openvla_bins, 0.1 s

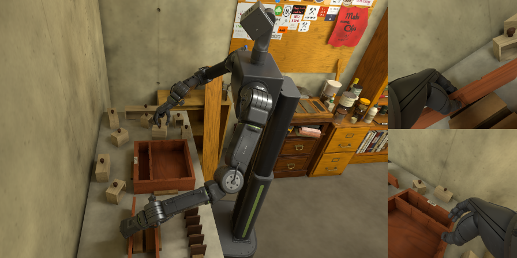R -164 -29 1380, -4 92 39, -98 4 -19, 30, tips 13 18 105, 20 61 105, 6 60 105, -9 34 55, -18 33 50. L -254 402 1053, -12 65 75, 98 -3 18, 7, tips 12 -23 105, 21 -42 105, 6 -44 104, -8 -34 53, -18 -33 48. Base. Camera 1068, 9 -79 -61

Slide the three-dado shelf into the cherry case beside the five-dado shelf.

128 128 128 128 128 128 96 128 128 128 128 128 128 128 128 128 128 128 128 128 128 128 129 118 120 128 128 128 0 128 128 128 128 128 128 128 128 128 128 128 128 128 128 128 128 128 128
